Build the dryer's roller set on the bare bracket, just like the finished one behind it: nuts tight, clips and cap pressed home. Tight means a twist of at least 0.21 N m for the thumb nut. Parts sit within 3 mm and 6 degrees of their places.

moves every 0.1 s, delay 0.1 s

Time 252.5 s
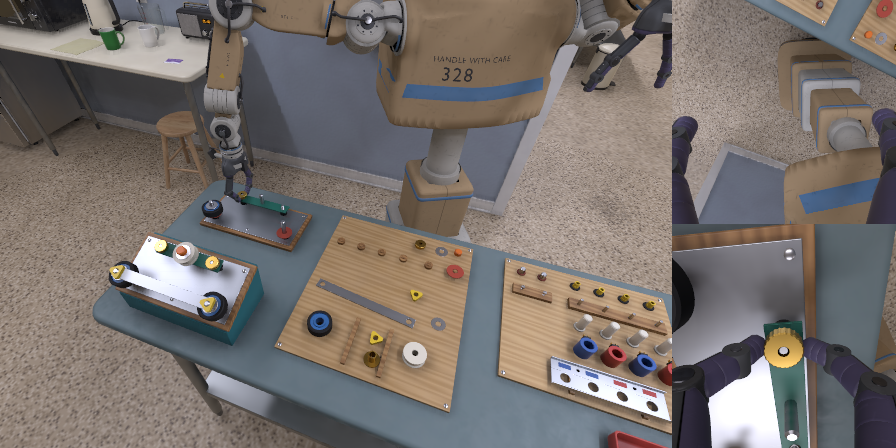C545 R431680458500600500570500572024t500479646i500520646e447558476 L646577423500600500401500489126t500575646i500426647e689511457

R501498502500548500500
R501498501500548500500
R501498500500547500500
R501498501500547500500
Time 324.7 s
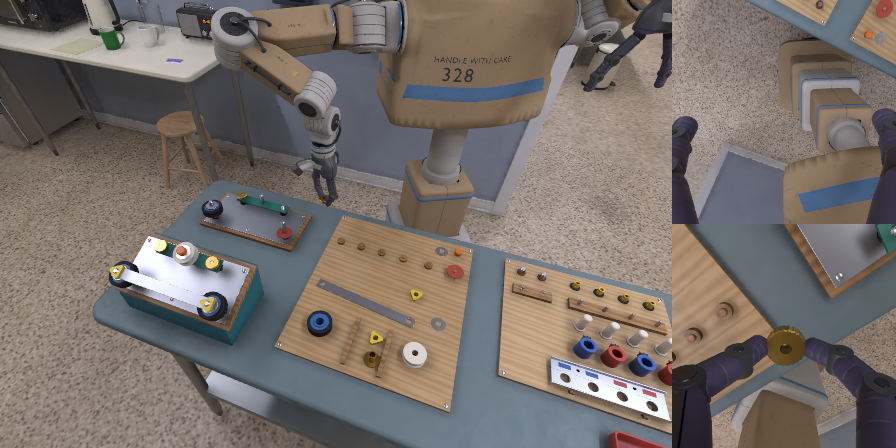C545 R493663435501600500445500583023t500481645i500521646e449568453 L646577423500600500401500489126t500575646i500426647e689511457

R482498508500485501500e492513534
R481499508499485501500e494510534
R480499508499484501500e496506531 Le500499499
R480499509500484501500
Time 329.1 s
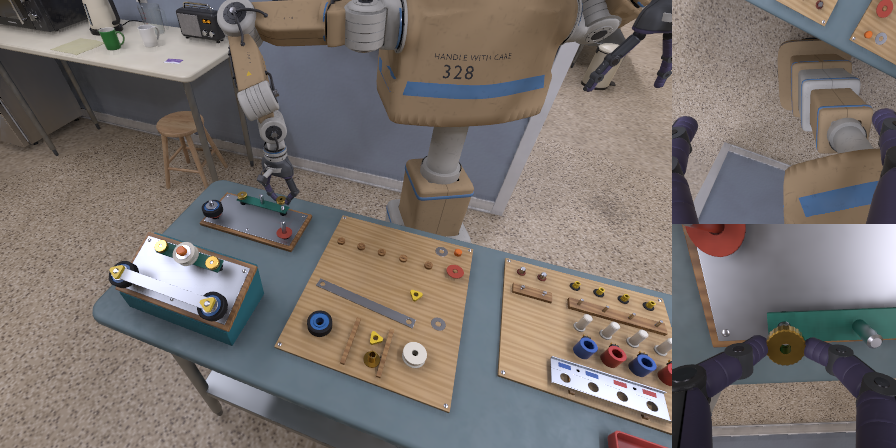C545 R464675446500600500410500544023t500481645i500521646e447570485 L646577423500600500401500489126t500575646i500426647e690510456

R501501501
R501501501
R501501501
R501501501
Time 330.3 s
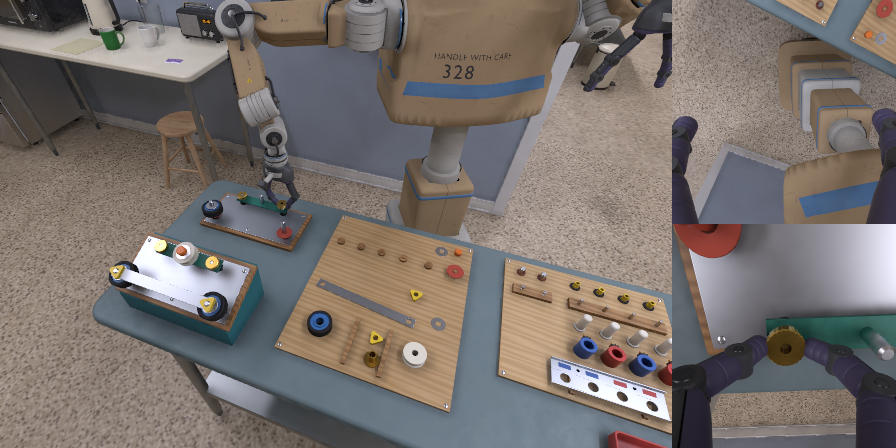C545 R464678446500600500410500544023t500481645i500521646e447570482 L646577423500600500401500489126t500575646i500426647e690510456

R500500501
R500500501
hold
R500498501
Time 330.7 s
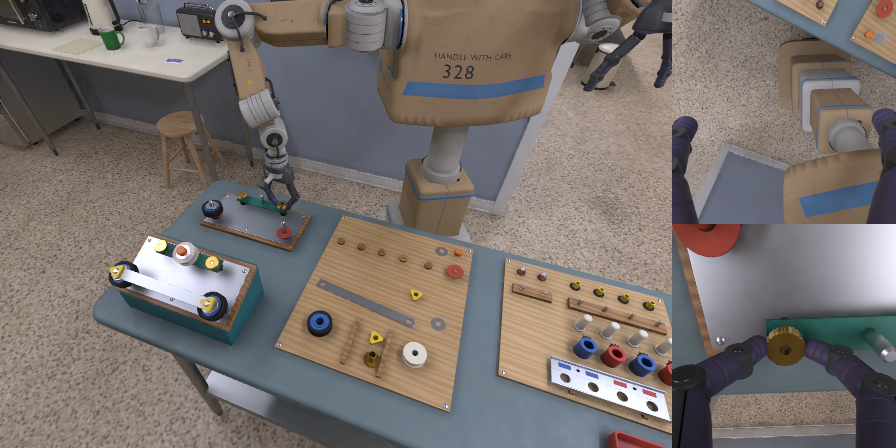C545 R464679446500600500410500544023t500481645i500521646e447570481 L646577423500600500401500489126t500575646i500426647e690510456

hold
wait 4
R500499501500510500500e500497496
R500499501500521500500
R501498501500534500500
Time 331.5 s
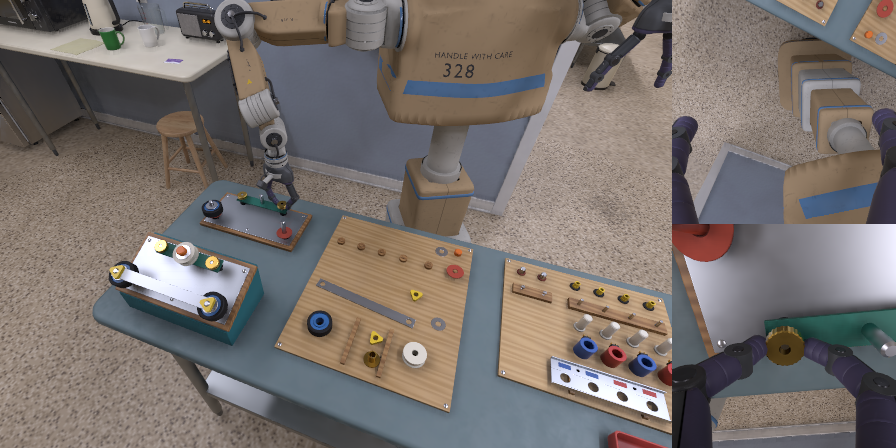C545 R464679446500600500418500557023t500481646i500521646e446569481 L646577423500600500401500489126t500575646i500426647e690509455

R501498501500543500500
R501499501500547500500
R501499501500547500500
R501499502500547500500
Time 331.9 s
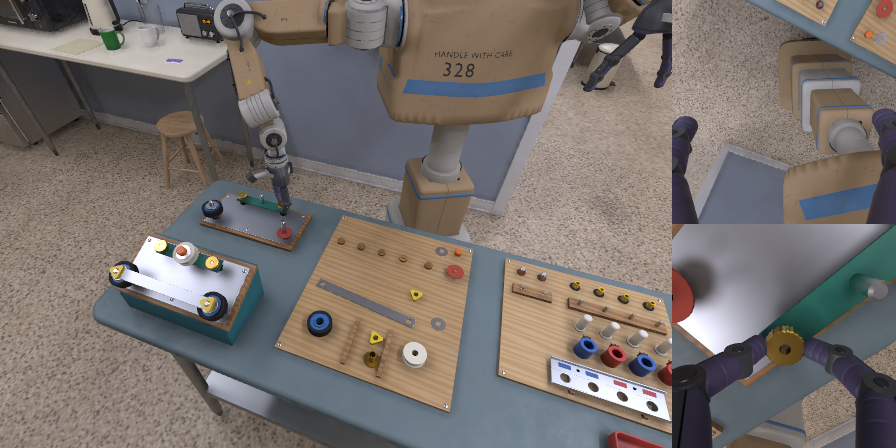C545 R464679446501600500472500596023t500481646i500521646e446569481 L646577423500600500401500489126t500575646i500426647e690509455

R501499502500548500500
R501499502500548500500
R501499502500548500500
R501499502500547500500
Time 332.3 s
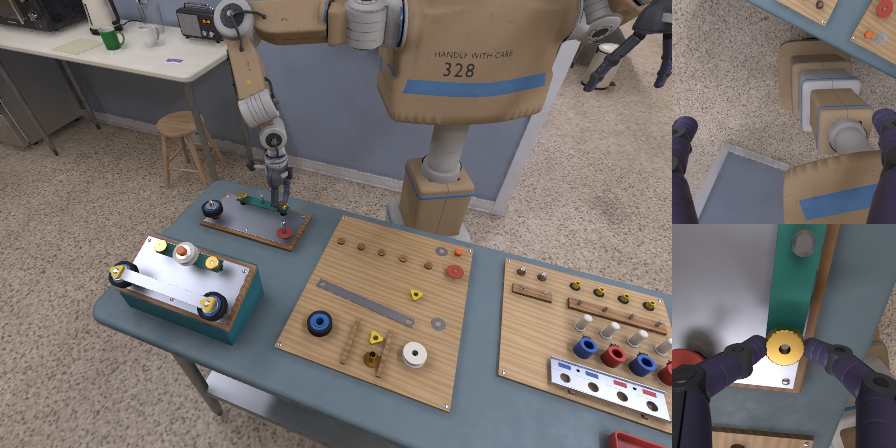C545 R463679446500600499551500586023t500480646i500520646e446569481 L646577423500600500401500489126t500575646i500426647e690509455

R501499502500547500500
R501499502501548500500
R501499502501547500500
R501499502500546500500
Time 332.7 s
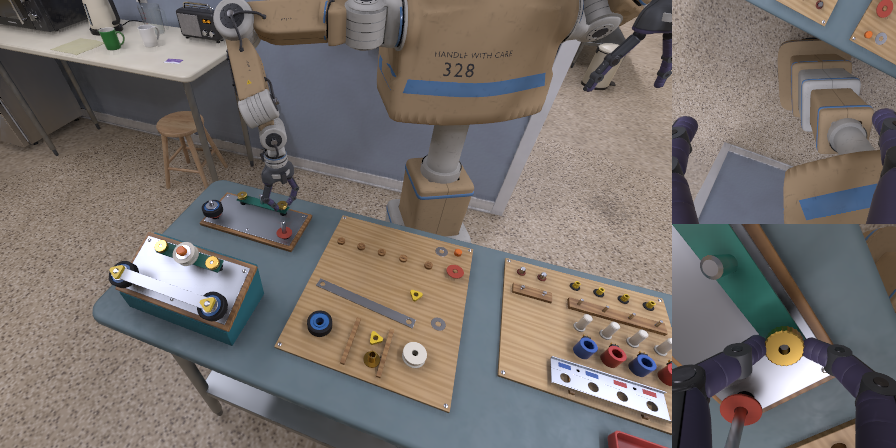C545 R463679446500600500595500531023t500480646i500520646e446569480 L646577423500600500401500489126t500575646i500426647e690509456

R502498502500547500500
R502498502500548500500
R502499502500547500500
R502499502500547500500
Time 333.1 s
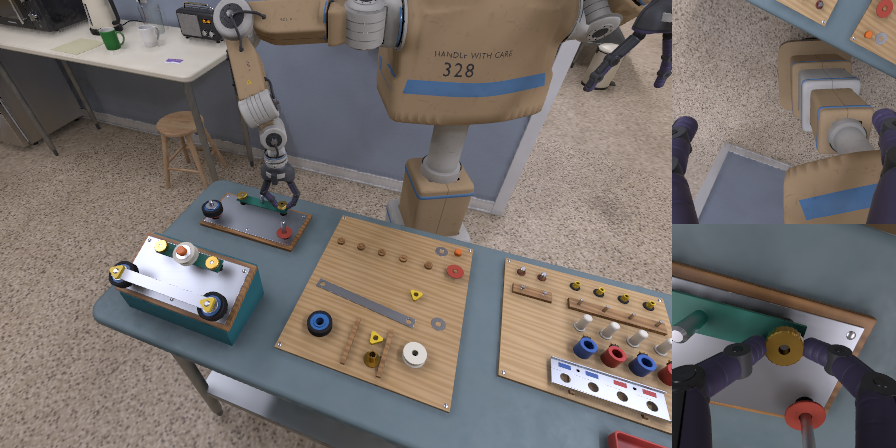C545 R463679446499600500595500468023t500480646i500520646e446568480 L646577423500600500401500489126t500575646i500426647e690509456

R503499502500547500500
R503499502500547499500
R502499502500548499500
R502499501500547500500
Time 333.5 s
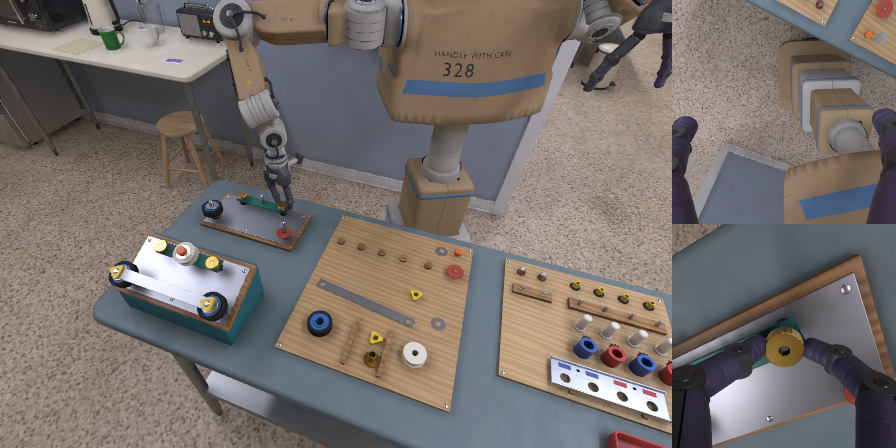C545 R463679447500600500549500413023t500480646i500520646e446568480 L646577423500600500401500489126t500575646i500426647e690509456

R503499501500546500500
R503498501500548500500
R502499501500547500500
R502499501499547500500
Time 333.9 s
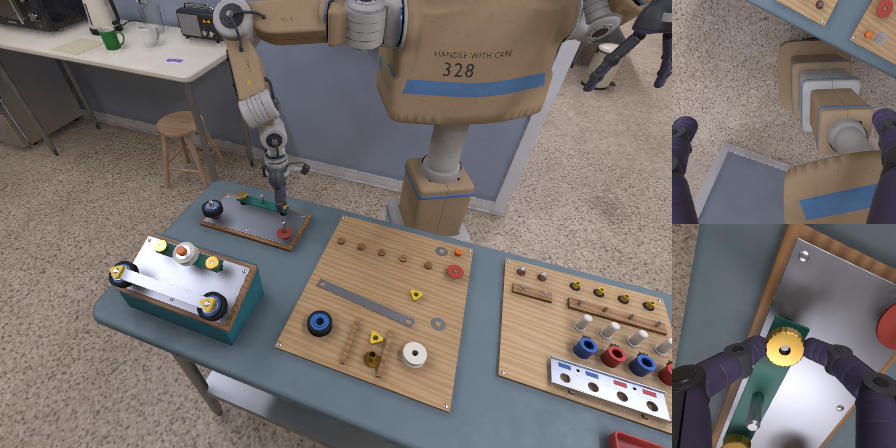C545 R464679447499600501471500404023t500481646i500520646e446568480 L646577423500600500401500489126t500575646i500426647e690509456

R502499501499545500500
R502499501500537500500
R502499501500528500500
R501499500499514500500
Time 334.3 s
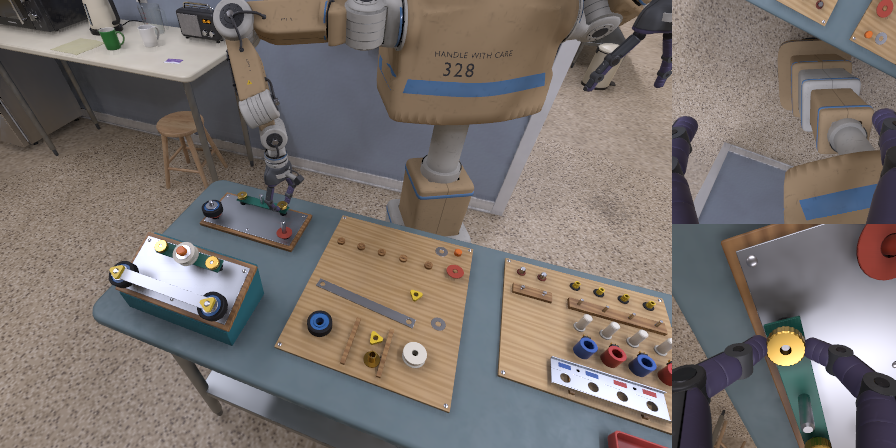C545 R464679447499600501430500428023t500481645i500521646e446568480 L646577423500600500401500489126t500575646i500426647e690509455

hold
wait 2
Rt500507498i500489497
Rt500502499i500496499
Rt500499500i500501500
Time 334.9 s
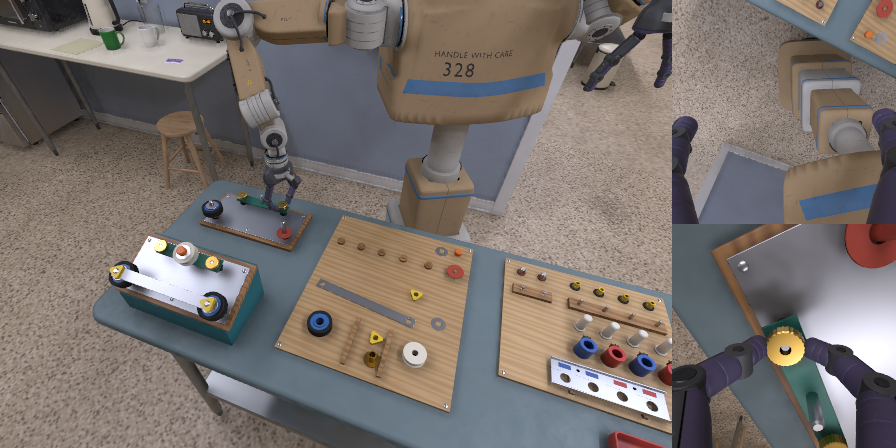C545 R464679446500600500428500430025t500480646i500521646e446568480 L646577423500600500401500489126t500575646i500426647e690509455

Rt500497500i500503500
Rt500496500i500505500
hold
Rt500496500i500502500
R501498502i500501500
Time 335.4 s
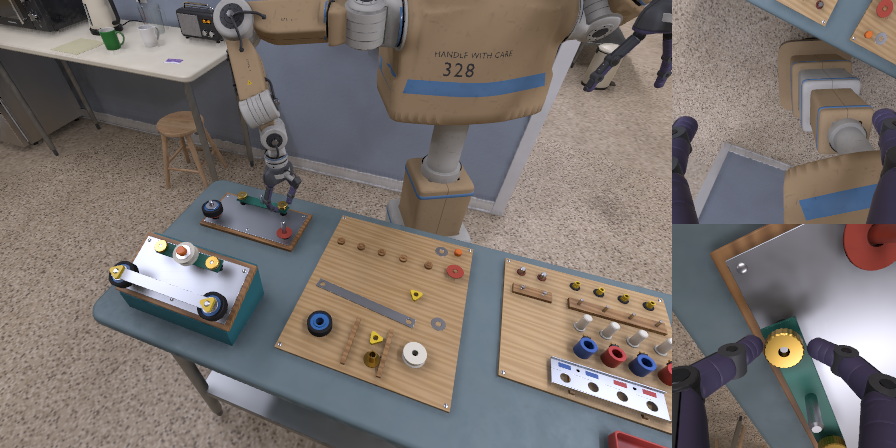C545 R464679446500600500428500430034t500475646i500526646e446568480 L646577423500600500401500489126t500575646i500426647e690509455

R501498502500498500500
R501499502500490500500t500499500i500501500
R501499501500480500500t500499500e500496493
R501498500500467500500
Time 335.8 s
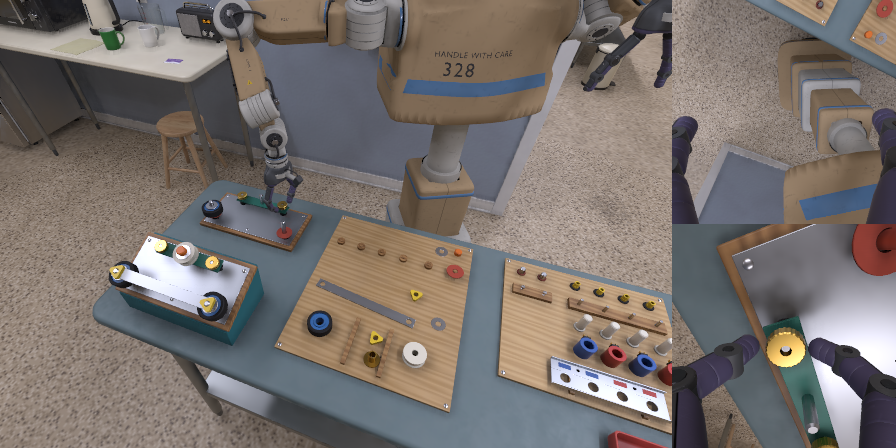C545 R464679447500600500440500420036t500473646i500526646e446568479 L646577423500600500401500489126t500575646i500426647e690509455

R501498501500458500500
R501499502500454500500
R501499501500453500500
R501499501500452500500e500501499
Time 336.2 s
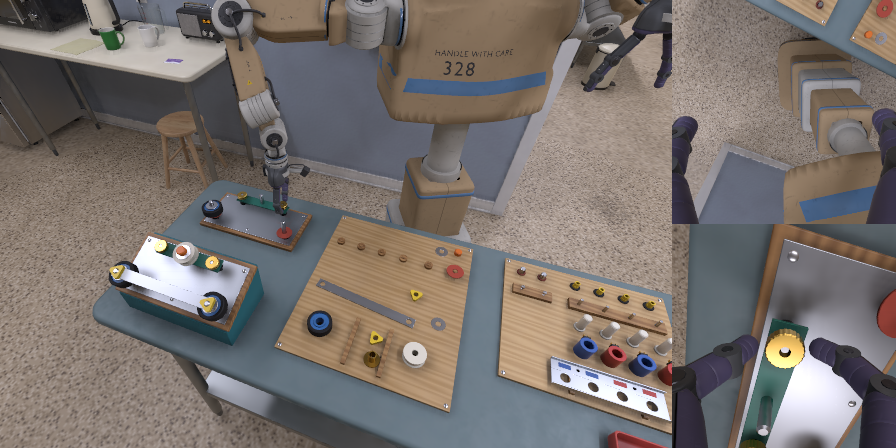C545 R464679447500600500512500401037t500473646i500527646e446566477 L646577423500600500401500489126t500575646i500426647e690509455

R501499501500452500500
R501498501500452500500
R501498501500453500500
R501499501500453500500
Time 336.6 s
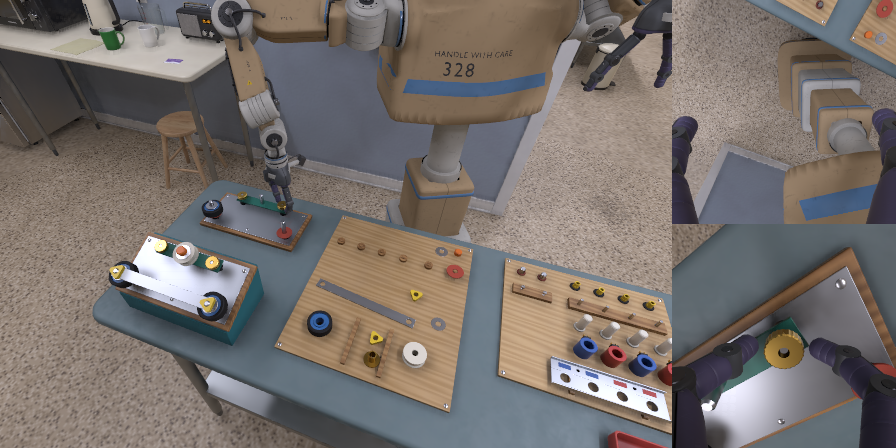C545 R464679447500600500569500428037t500473646i500527646e446566477 L646577423500600500401500489126t500575646i500426647e690509455

R501498501500453500500
R501498501500453500500e500501501
R501498501500453501500
R500498501499453501500
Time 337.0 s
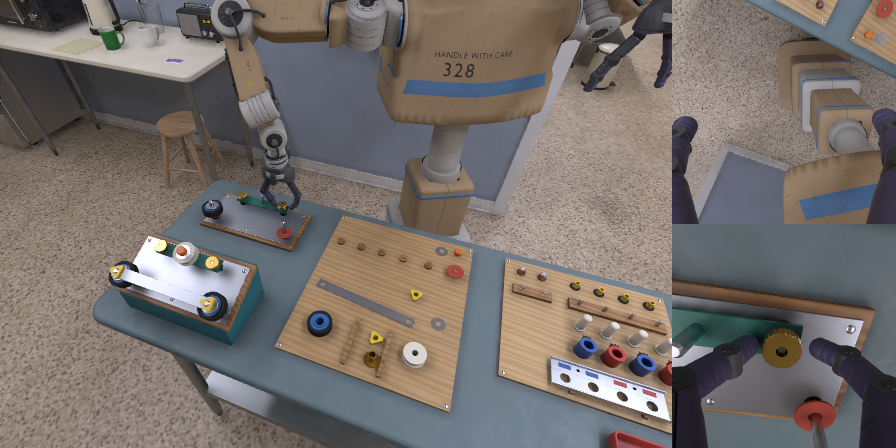C545 R464679446500600500600500500037t500473646i500527646e446566477 L646577423500600500401500489126t500575646i500426647e690509456

R501499501500452500500
R501499502500453500500
R501498501500453500500
R501498501500453500500
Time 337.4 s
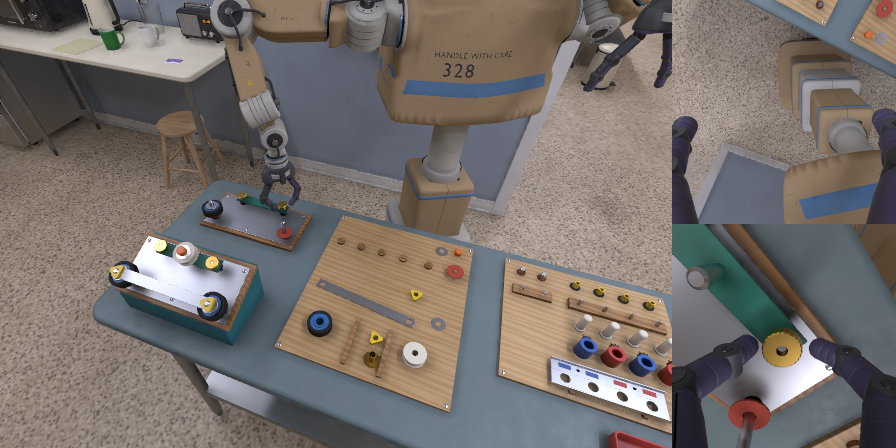C545 R463679446500600500575500566037t500473646i500527646e446565476 L646577423500600500401500489126t500575646i500426647e690509456

R501498501500453500500e500501501
R501498502500452500500
R500499502499453500500
R500499501499453500500
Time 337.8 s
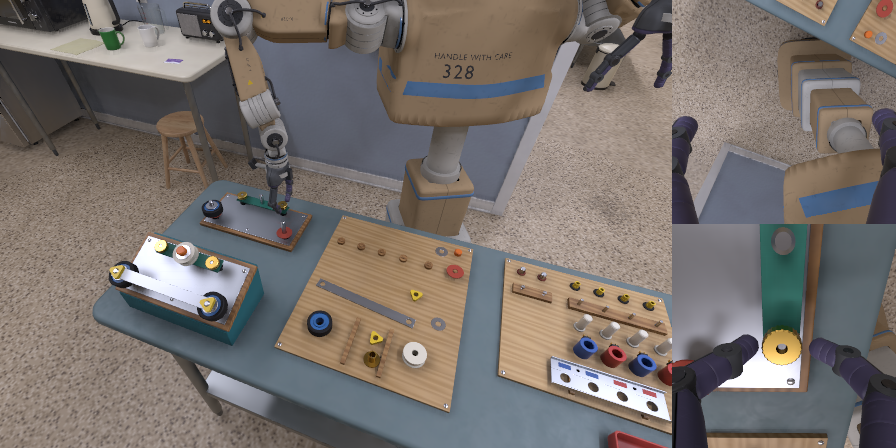C545 R463679446501600500512500599037t500473646i500527646e446565476 L646577423500600500401500489126t500575646i500426647e690510456

R501499500500453500500
R501498501500452500500
R501498501500452500500
R501498501500453500500e500501501
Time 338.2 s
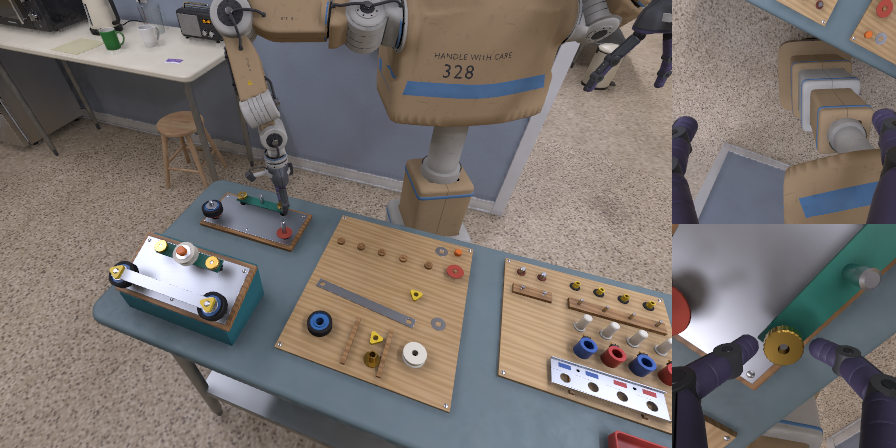C545 R464679446501600501443500582037t500473646i500527646e446564475 L646577423500600500401500489126t500575646i500426647e690510456

R501499502500454500500 Le501498498
R501499502499463500500e500500501
R501499501499473500500 Le500498498
R501498501500486500500e500502501
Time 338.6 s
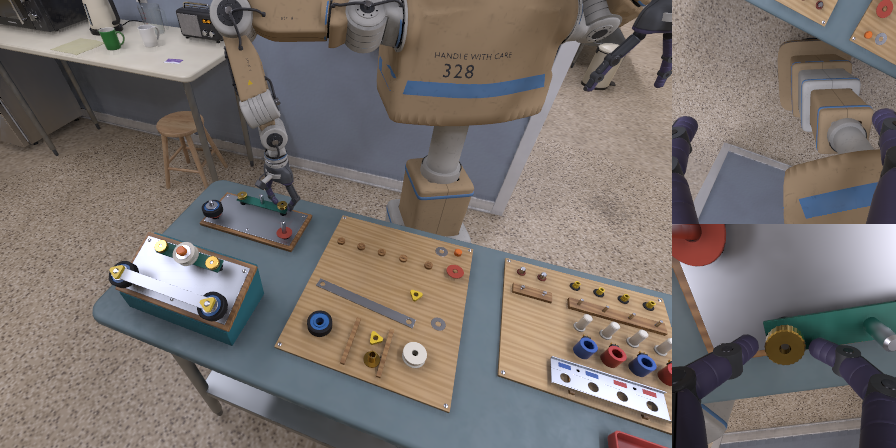C545 R464679446501600500412501547037t500473646i500527646e446564475 L646577423500600500401500489126t500575646i500426647e690510456

hold
hold
hold
Rt500504500i500496500
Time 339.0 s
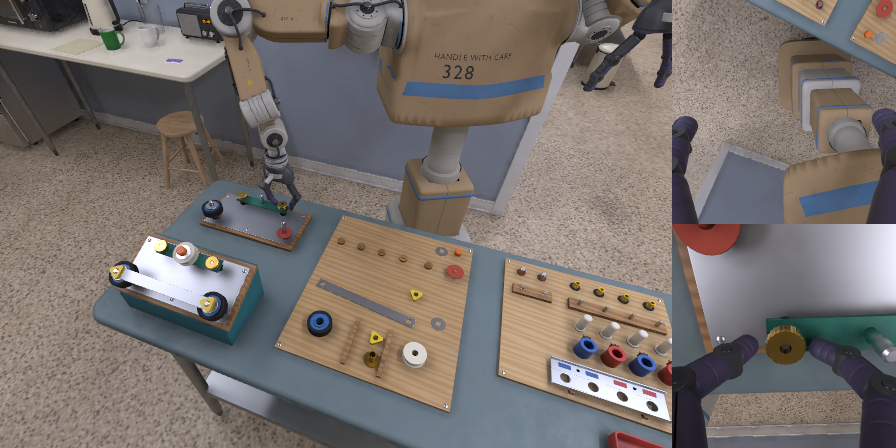C545 R464679446501600501410500544037t500473646i500527646e446564475 L646577423500600500401500489126t500575646i500426647e690510456

hold
Rt500504500
Rt500504500i500496500
Rt500504500i500496500
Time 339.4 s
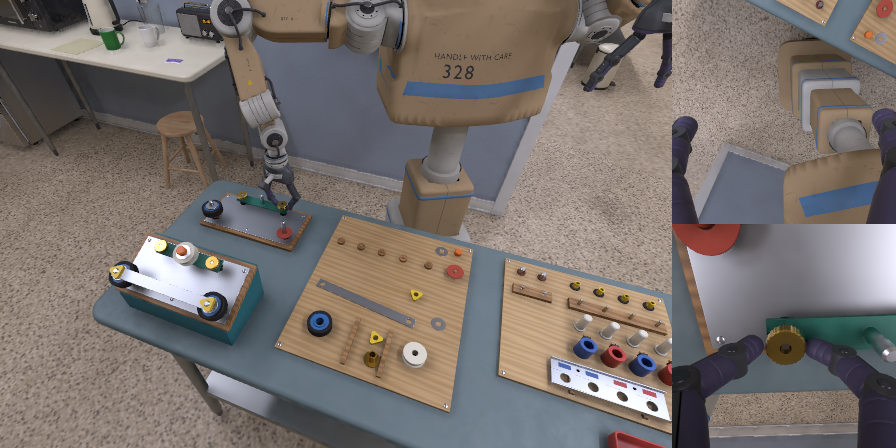C545 R464679446501600501410500544029t500478646i500523646e446564475 L646577423500600500401500489126t500575646i500426647e690510456

Rt500504500i500501500
Rt500499500i500499500
Rt500503499i500494498
Rt500506498i500488497
Rt500508497i500486496
Ri500488496
Rt500508497i500488496
hold
Rt500508498
hold
R501498501499501500500
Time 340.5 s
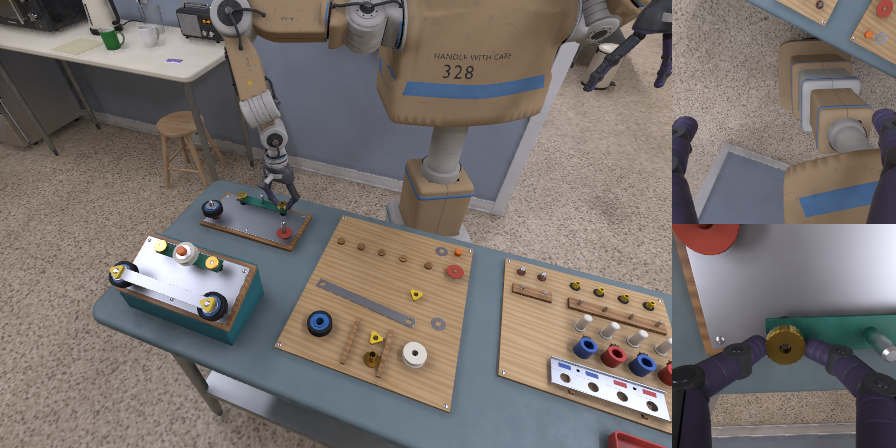C545 R464679446501600500410500544024t500480646i500521646e446564475 L646577423500600500401500489126t500575646i500426647e690510456

R501499501499510501500
R501499501500521501500
R500498501500533500500
R500499501500542500500
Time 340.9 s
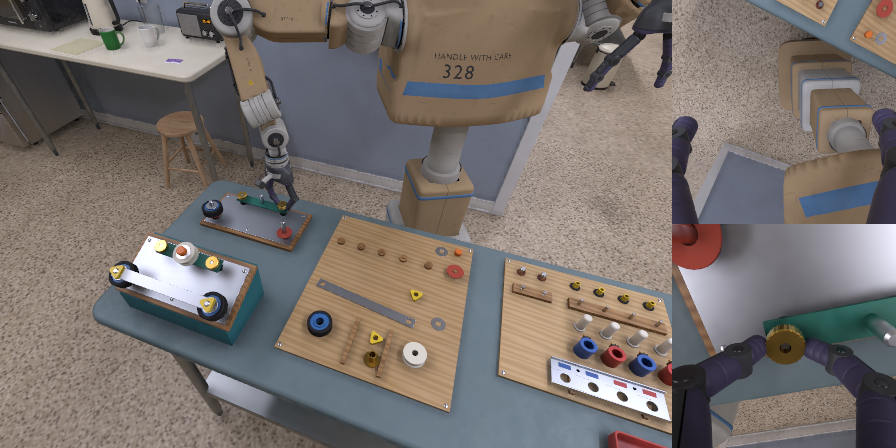C545 R464679446500600500427500569024t500480646i500521646e446564475 L646577423500600500401500489126t500575646i500426647e690510456

R500499501500547500500
R500499501500548500500
R500499501500548500500
R500499501500548500500e500503502
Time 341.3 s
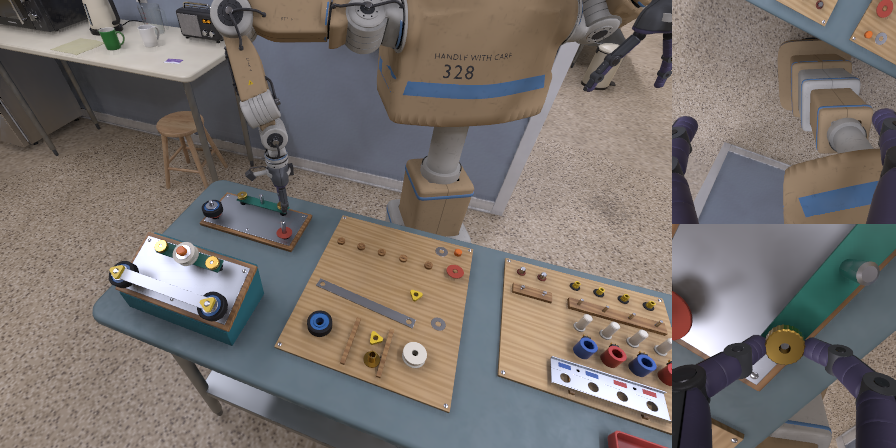C545 R464679446501600500491500600024t500480646i500521646e446564475 L646577423500600500401500489126t500575646i500426647e690510456

R500499502500546500500
R500498502500547500500
R500499502501548500500
R501499503501548500500
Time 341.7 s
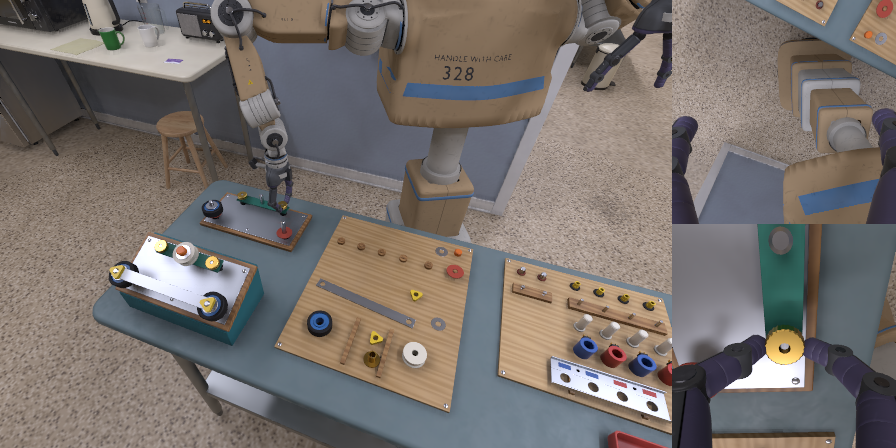C545 R463679446500600499559500580024t500480646i500521646e446565476 L646577423500600500401500489126t500575646i500426647e689510456

R501499503500546500500
R500499503500547500500e500503502
R501499503501548500500 Le500499498
R501499503501547500500e500503500
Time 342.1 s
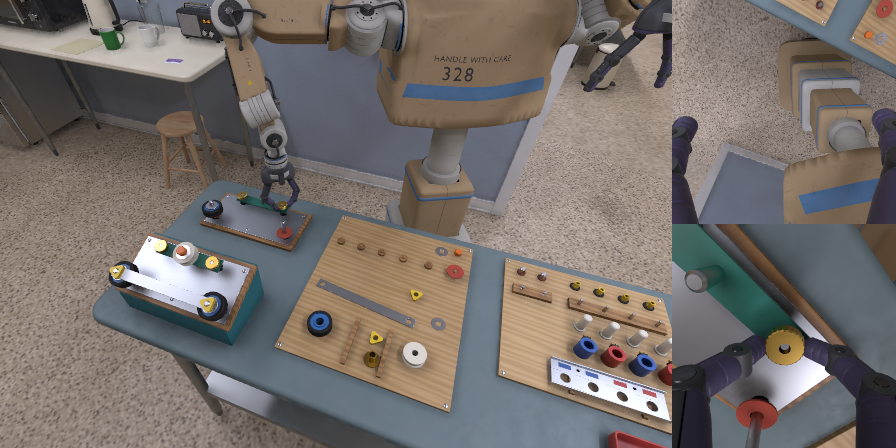C545 R463679446500600500599500512024t500480646i500521646e446565476 L646577423500600500401500489126t500575646i500426647e689510457

R502499503500547500500
R502499503500546500500
R502499503500547499500
R503499503500548499500
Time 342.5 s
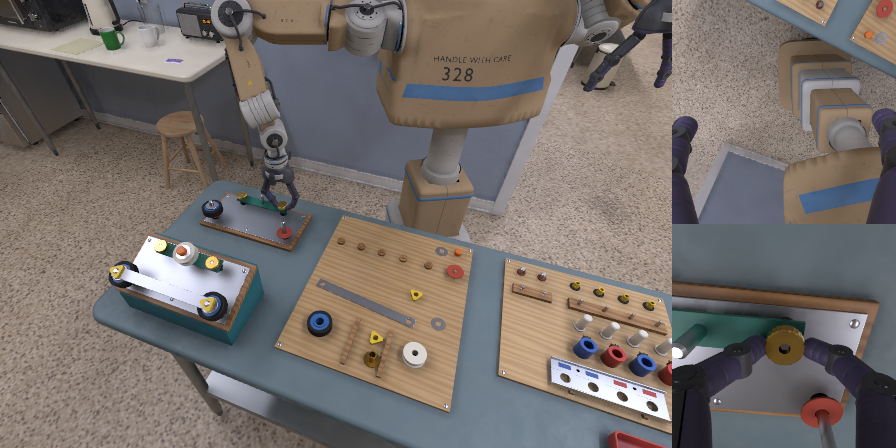C545 R463679446499600499587500451024t500480646i500521646e446566477 L646577423500600500401500489126t500575646i500426647e689510457

R503499503501547500500
R503499503501547500500e500503501
R504499503500547499500 Le501497497
R504499502499547499500e500502502
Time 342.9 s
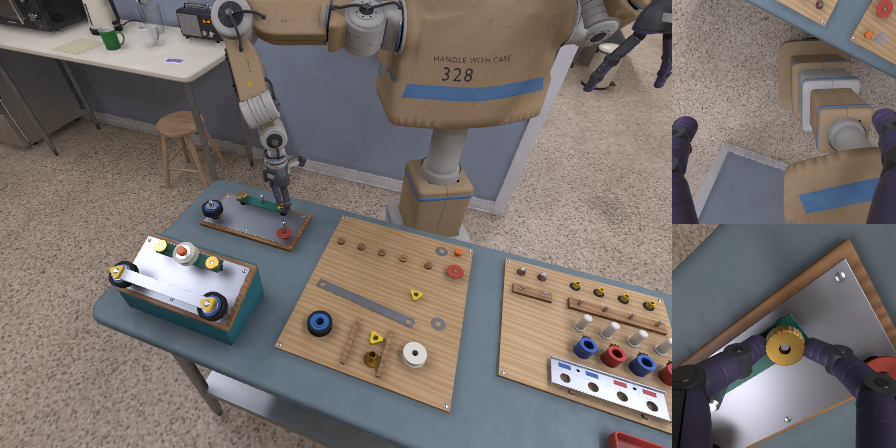C545 R463679447499600500533500406024t500480646i500521646e446566477 L646577423500600500401500489126t500575646i500426647e690510456

R504499502500546499500 Le499499498
R504498501500548499500e500504502
R503499500500547500500
R503499500500545500500
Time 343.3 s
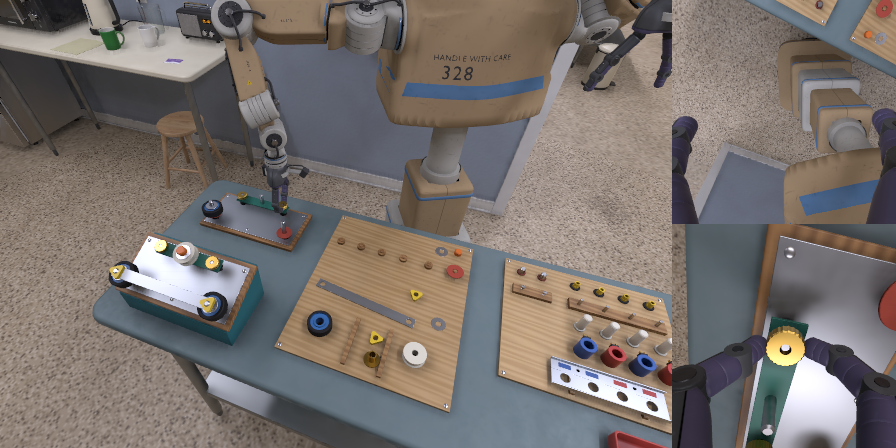C545 R463679447499600501463500407024t500480646i500521646e446567478 L646577423500600500401500489126t500575646i500426647e689511457

R503498500500538500500
R503499500499528500500
R503499500499514499500
hold
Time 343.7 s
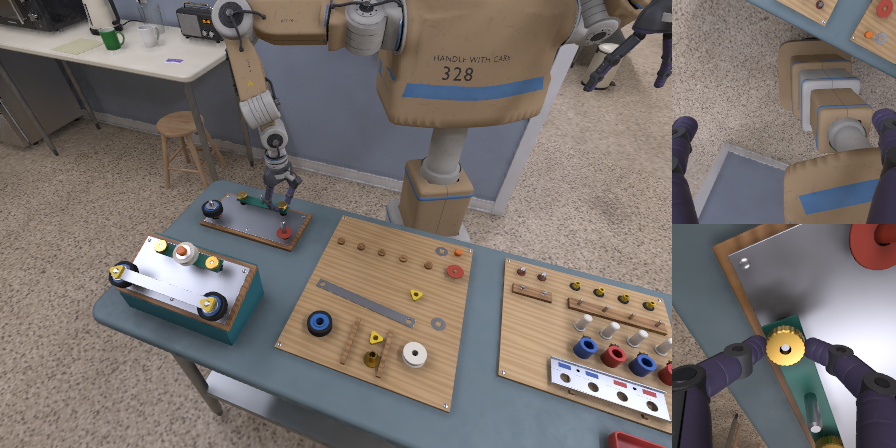C545 R464679447500600500428500431024t500480646i500521646e446567478 L646577423500600500401500489126t500575646i500426647e689510457

hold
Rt500506498i500491498
Rt500502499i500497499
Rt500499500i500501500
Rt500497500i500503500
Rt500495500i500505500
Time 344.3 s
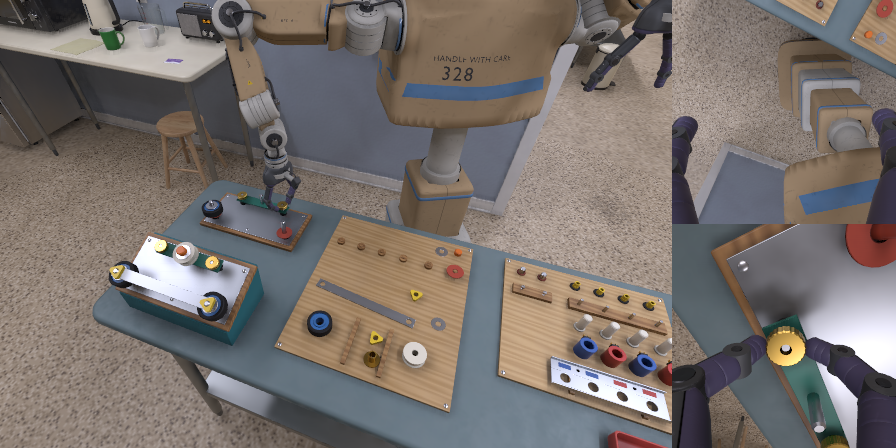C545 R464679447500600500428500431028t500479646i500523646e446567478 L646577423500600500401500489126t500575646i500426647e689510457

R501498500
Rt500496500i500502500
hold
R501499501500498501500t500498500
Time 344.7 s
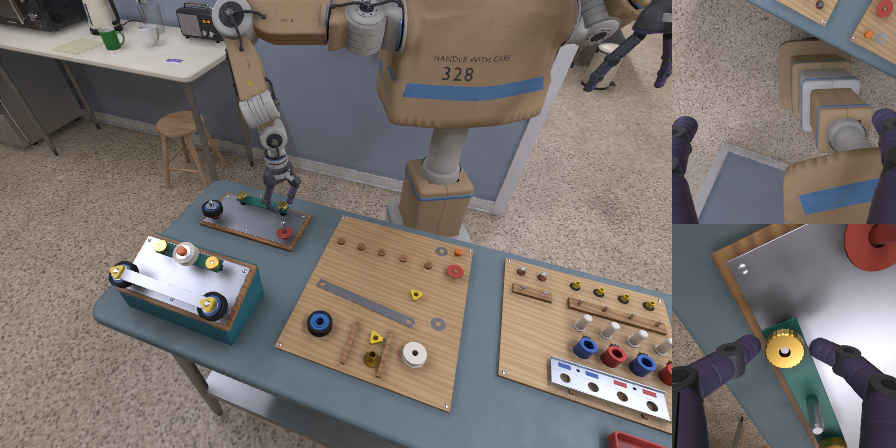C545 R464679446500600500428500431036t500474646i500527646e446567478 L646577423500600500401500489126t500575646i500426647e689510457

R501499501500490501500
R501499502500479500500
R501498502500467500500
R500498501500457500500
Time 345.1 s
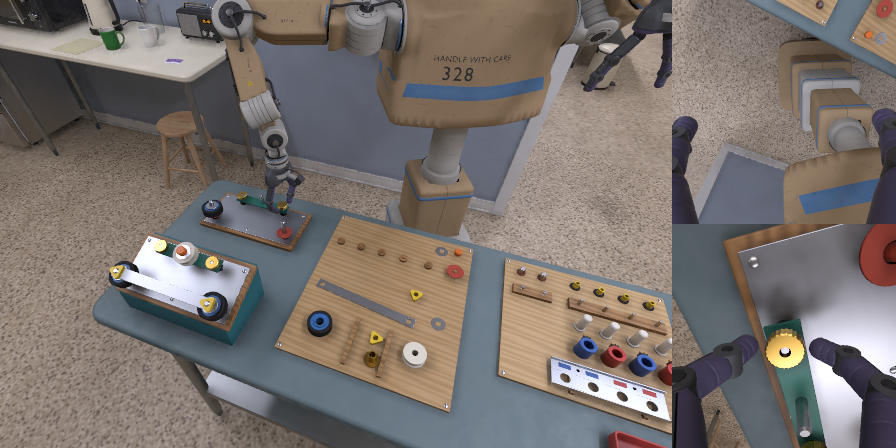C545 R464679447500600500453500412037t500473646i500527646e446566477 L646577423500600500401500489126t500575646i500426647e689510457

R500499501500454500500
R501499501500452500500
R501498501500453500500
R502498501500453500500e500501501
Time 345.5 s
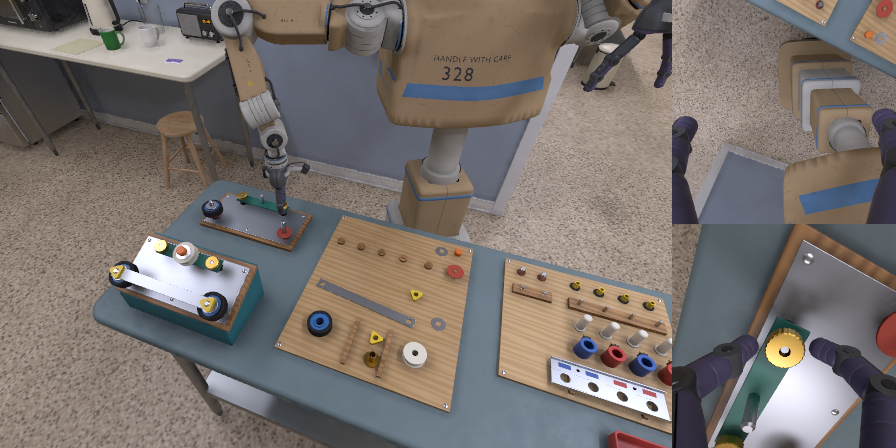C545 R464679447500600500522500402037t500473646i500527646e446566476 L646577423500600500401500489126t500575646i500426647e689510457

R501499502500453500500
R501499501500452500500
R501498501500453500500
R501498501500453500500
